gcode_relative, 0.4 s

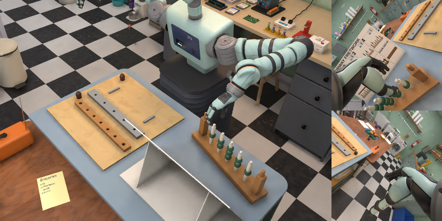R 411 -375 293, 0 0 -100, 100 0 0, 81, tips 13 -10 103, 18 89 104, 3 90 105. L 411 450 160, 4 3 -100, -99 14 -3, 47, tips 13 -10 104, 18 -69 106, 3 -70 106. Base. Camera 1132 942 993, -50 -53 -69, -75 66 4

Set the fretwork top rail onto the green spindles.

T2 G91 G1 X25.9 Y-34.1 Z32.8 A-0.3 B0.4 C1.1 S47.2
